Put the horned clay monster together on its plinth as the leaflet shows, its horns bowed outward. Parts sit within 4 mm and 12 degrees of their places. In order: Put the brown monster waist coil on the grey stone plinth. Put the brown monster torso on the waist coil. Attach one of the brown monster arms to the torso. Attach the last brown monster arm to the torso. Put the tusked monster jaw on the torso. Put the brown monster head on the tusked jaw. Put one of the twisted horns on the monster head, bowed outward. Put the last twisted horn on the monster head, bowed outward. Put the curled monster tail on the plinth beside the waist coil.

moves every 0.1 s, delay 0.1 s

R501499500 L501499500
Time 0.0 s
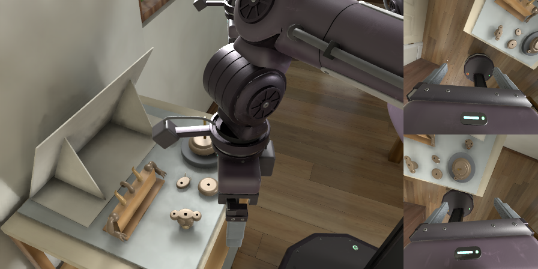C544 R520613429500600500504500600110e584516463 L510603320500600500504500600110e560528266

B500500497
B501500488
B503501475
B505501463
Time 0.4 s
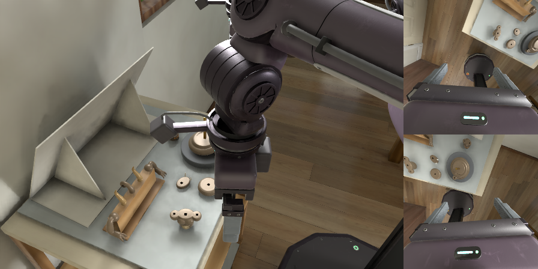C544 R521612431500600500506500600110e585516464 L508603323500600500506500600110e558528267

B506502453
B507502444
L502500500 B508502437
B508501431
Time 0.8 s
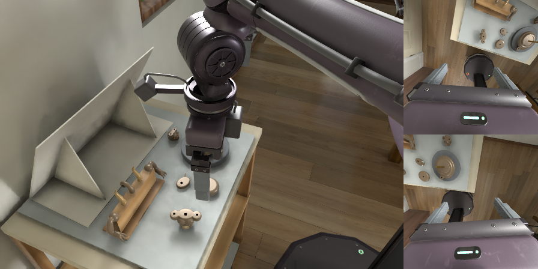C544 R530613447500600500522500598110e597516468 L501603342500600500522500598110e543528278

B509502427
B509502425
B509502426
B509502428
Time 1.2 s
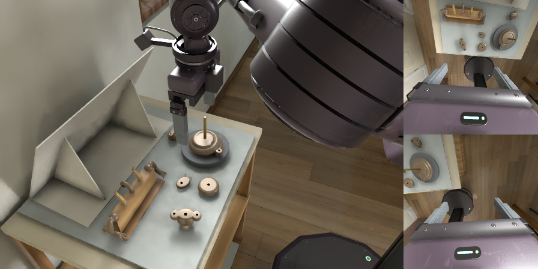C544 R548613466500600500543500590110e618516472 L496604371500600500543500590110e523528298

B508502433
B507501439
B506501447
B505501457
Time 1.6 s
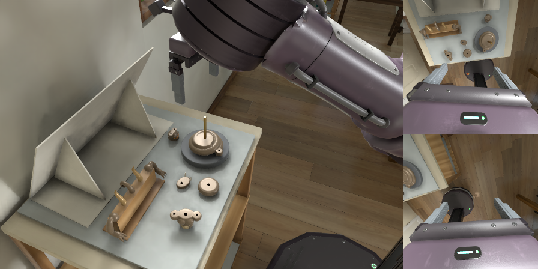C544 R567613480500600500560500580110e638516472 L497604397500600500560500580110e508528321

B504501468
B503501479
hold
hold
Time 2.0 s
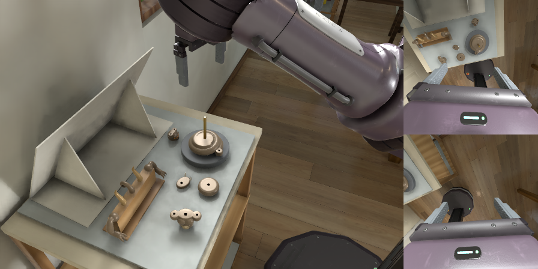C544 R577613485500600500567500574110e647516470 L499603408500600500567500574110e503528334

hold
hold
R501500499
hold
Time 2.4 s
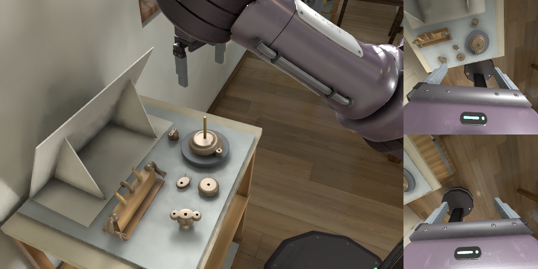C544 R576612484500600500567500574110e647516470 L499603408500600500567500574110e503528334

hold
hold
L495498498499505500460e504494505
L487497497497512500500e509487509
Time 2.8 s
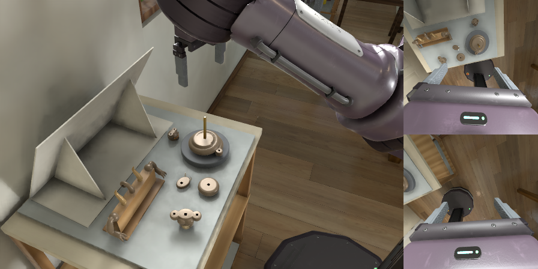C544 R576613484500600500567500574110e647516470 L498604408500600500568500574110e503528334

L478495496496520501500e513483514
L470494495495528502500e512485517
L461493494493534504500e511489521
L455492493492539505500e511491522
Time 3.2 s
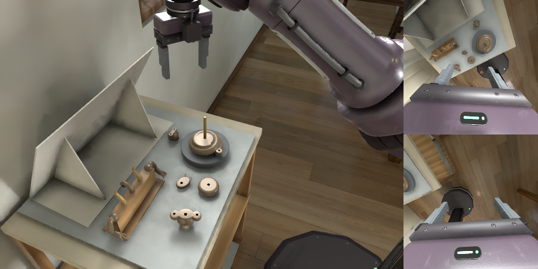C544 R576613484500600500567500574110e647516470 L487601406497600493589506545073e507522338

L453491494493541506500e510492518
L452491495494542508500e508493512
L452491495495543509500e505495504
L452491495497542509500e499501495
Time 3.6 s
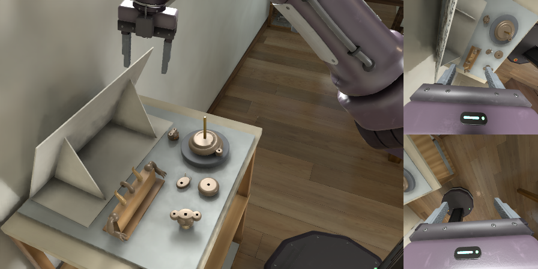C544 R576613484500600500567500574110e647516470 L466598405481598489597517483070e512518345

L452490496498542510500e488511484
L454491497499541510500e481519477
L459493498501536508500e480522477
L466495499501530507500e483522480
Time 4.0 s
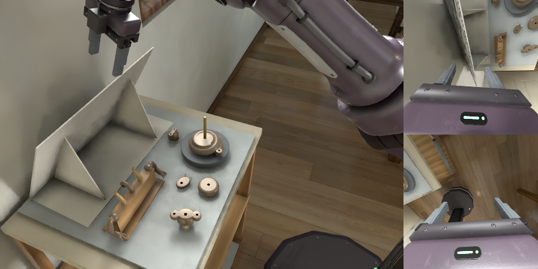C544 R576613484500600500567500574110e647516470 L445594404466594504566527429070e508521338

L477496499501521505500e488518486
L488497499501513503500
L496498500501506502500
L500499500
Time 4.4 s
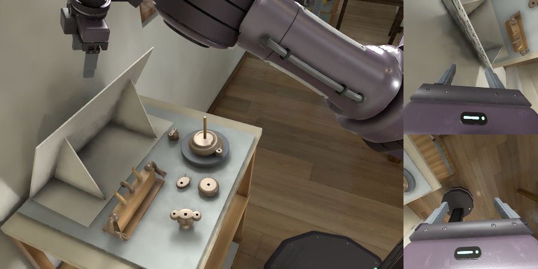C544 R576613484500600500567500574110e647516470 L435593404463592516541531414070e503528331

hold
L501499499500500500500
L501499499
L503500499
L509505498500501499500
L515512496499502498500
